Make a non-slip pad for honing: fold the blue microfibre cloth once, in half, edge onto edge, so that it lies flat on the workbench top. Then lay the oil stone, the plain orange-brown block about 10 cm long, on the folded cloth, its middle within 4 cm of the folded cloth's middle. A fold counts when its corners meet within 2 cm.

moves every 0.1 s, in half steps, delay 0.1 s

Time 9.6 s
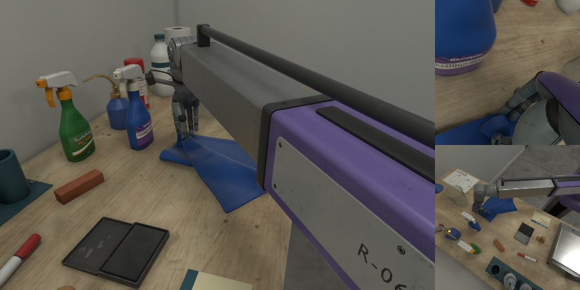C530 R476591424508593465476536590029t515525622i521569623m504570623r487568620l472568608e492535394

hold
hold
R502476496t500499500i500501500m500501500r500502500l500502500
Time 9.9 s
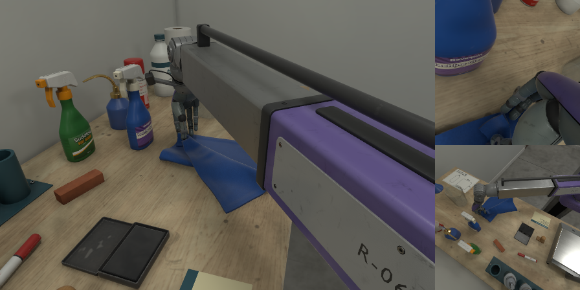C530 R476591424508593465476536590031t515525622i521570623m504570623r487570620l473572608e492535394

R502454494t500495500i500504500m500505500r500505500l500505499
R507430485502504500500t500493500i500507500m500507500r500507500l500507499
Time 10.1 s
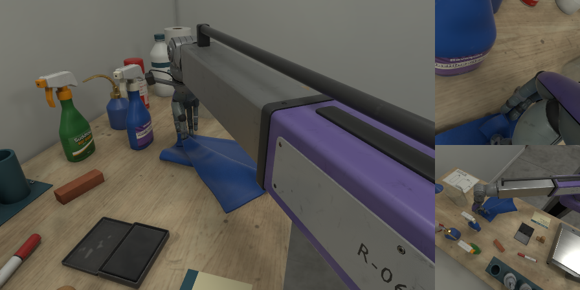C530 R476590424508593464476536590031t515525622i521571623m504570623r487571620l473572608e492534394

R514422471504508498500m500506500
R528428444510516499500
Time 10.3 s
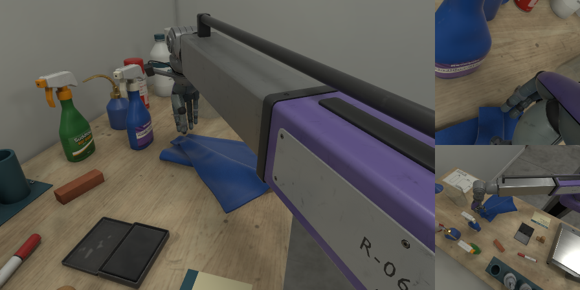C530 R477584423508593465476536590038t515521622i521574623m504574623r487575620l473576607e492529393

R540446421514522497500
R552472400516528495500
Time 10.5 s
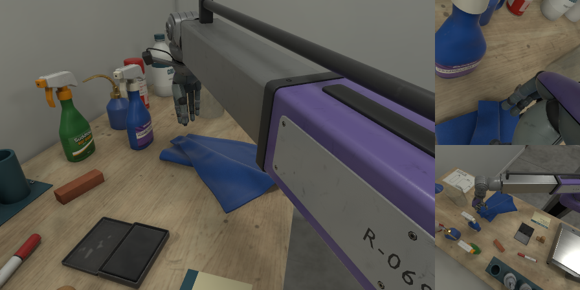C530 R479577419507594467481533592044t515518622i521577623m504577623r487577620l473579607e494522387

R554490394517530493500
R555504392517532491500
